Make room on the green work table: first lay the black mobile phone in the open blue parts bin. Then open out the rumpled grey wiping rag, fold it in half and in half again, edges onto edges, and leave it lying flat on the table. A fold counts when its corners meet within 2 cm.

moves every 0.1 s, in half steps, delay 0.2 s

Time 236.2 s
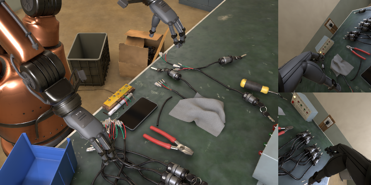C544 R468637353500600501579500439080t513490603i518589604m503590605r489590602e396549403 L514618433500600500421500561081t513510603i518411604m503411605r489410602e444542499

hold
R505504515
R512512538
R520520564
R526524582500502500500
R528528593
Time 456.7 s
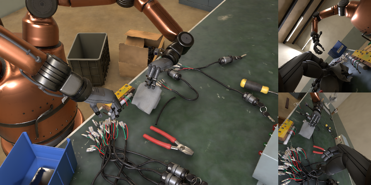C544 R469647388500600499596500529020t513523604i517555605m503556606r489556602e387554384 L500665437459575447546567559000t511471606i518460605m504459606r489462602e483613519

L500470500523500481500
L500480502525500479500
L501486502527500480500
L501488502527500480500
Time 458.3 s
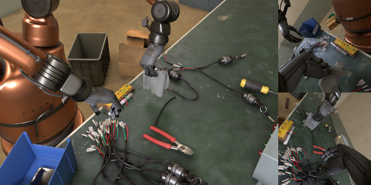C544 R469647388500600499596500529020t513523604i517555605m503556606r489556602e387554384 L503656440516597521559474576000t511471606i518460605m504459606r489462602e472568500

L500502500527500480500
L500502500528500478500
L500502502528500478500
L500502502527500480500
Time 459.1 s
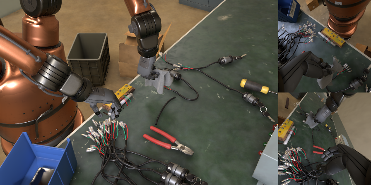C544 R469647387500600499596500529020t513523604i517555605m503556606r489556602e387554384 L504657442542571556544430556000t511471606i518460605m504459606r489462602e466562481

L500502502
L500500502503500497500
hold
hold
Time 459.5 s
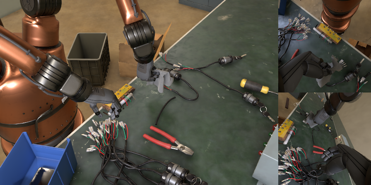C544 R469647387500600499596500529020t513523604i517555605m503556606r489556602e387554384 L504657442548562562538422549000t511471606i518460605m504459606r489462602e465562476

hold
hold
hold
hold
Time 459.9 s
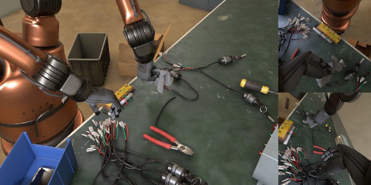C544 R469647387500600499596500529020t513523604i517555605m503556606r489556602e387554384 L504657442548562562538422549000t511471606i518460605m504459606r489462602e465562476

hold
hold
hold
hold
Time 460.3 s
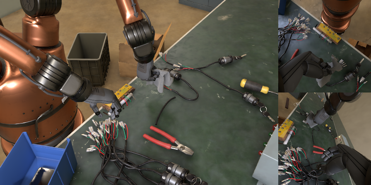C544 R469647387500600499596500529020t513523604i517555605m503556606r489556602e387554384 L504657442548562562538422549000t511471606i518460605m504459606r489462602e465562476

hold
hold
hold
hold
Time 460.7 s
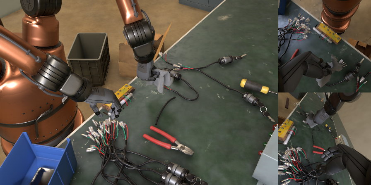C544 R469647387500600499596500529020t513523604i517555605m503556606r489556602e387554384 L504657442548562562538422549000t511471606i518460605m504459606r489462602e465562476

hold
L500512500502500499500
L500526500505500497500
L497532497505500495500
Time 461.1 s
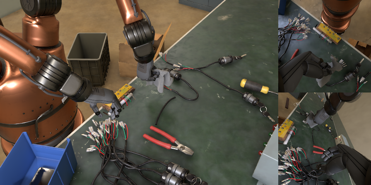C544 R469647388500600499596500529020t513523604i517555605m503556606r489556602e387554384 L504658442548561563538421549000t511471606i518460605m504459606r489462602e465562475

L492532492505500495500
L486526482
L481518475502500499500
L478512472
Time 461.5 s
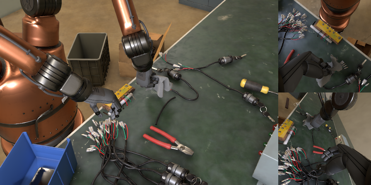C544 R469647388500600499596500529020t513523604i517555605m503556606r489556602e387554384 L503664440550558565535418546000t511471606i518460605m504459606r489462602e466566470

L478510472
L478514472
L479516475
L481518475498500501500
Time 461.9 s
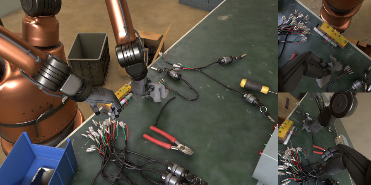C544 R469647388500600499596500529020t513523604i517555605m503556606r489556602e387554384 L498667434550557565535418545000t511471606i518460605m504459606r489462602e465568465

L481518477495500503500
L481520477493500504500
L481520477490500508500
L484522480488500509500
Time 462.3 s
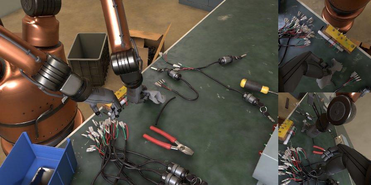C544 R469647388500600499596500529020t513523604i517555605m503556606r489556602e387554384 L494672429549560563537420548000t511471606i518460605m504459606r489462602e465571461

L486524482485500511500
L485526484482500514500
L487526485480500516500
L491524488480502514500
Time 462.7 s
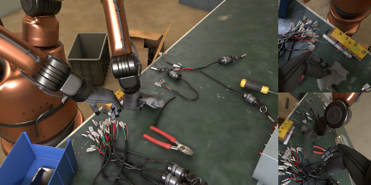C544 R469647387500600499596500529020t513523604i517555605m503556606r489556602e387554384 L490677424543571556543429556000t511471606i518460605m504459606r489462602e467574463

L492522490483500510500
L495514495490500506500
L498504500497500503500
hold
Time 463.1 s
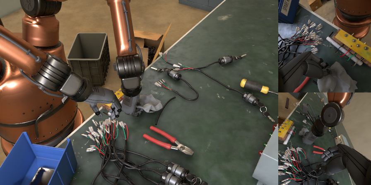C544 R469647388500600499596500529020t513523604i517555605m503556606r489556602e387554384 L489682422537580548548439563000t511471606i518460605m504459606r489462602e471577466

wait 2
Li498510495m500507496
Lt502487495i499503498m499500498r500494500
Lt502500498i500490501m499490499r500487500
Lt501507499i498483501m499485499r499481501
Lt502510500i499483501m500485500r500486500
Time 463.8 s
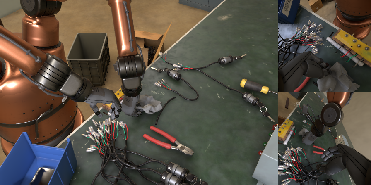C544 R469647388500600499596500529020t513523604i517555605m503556606r489556602e387554384 L489682422537580548549440563000t511470605i520460605m504458606r489459602e471577466

Li499488500m500491500
Lt500504500i499496500m500497500
hold
Li500501500
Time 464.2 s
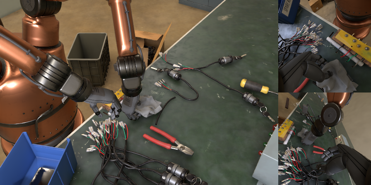C544 R469647388500600499596500529020t513523604i517555605m503556606r489556602e387554384 L489682422537580548549440563023t513478605i518443606m503443605r489443602e471577466

hold
L499496498
L494484492495500503500
L491470488492500506500
L492462490490500508500
L494458490485500511500
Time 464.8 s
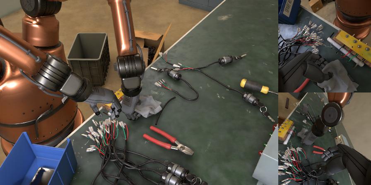C544 R469647387500600499596500529020t513523604i517555605m503556606r489556602e387554384 L488680421535581546550442564023t513478604i518443605m503443605r489443602e471575468

L500456498480500514500
L509458504477500517500
L518466510477500519500
L525476514477500519500
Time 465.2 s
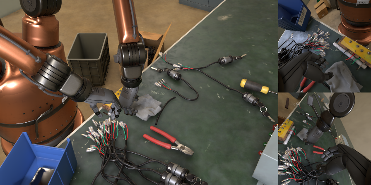C544 R469647387500600499596500529020t513523604i517555605m503556606r489556602e387554384 L487671419528589536554455571023t513478604i518443605m503443605r489443602e473573478

L531486515475500521500
L535496516475500521500
L537500517475500519500
L537502517475498519500
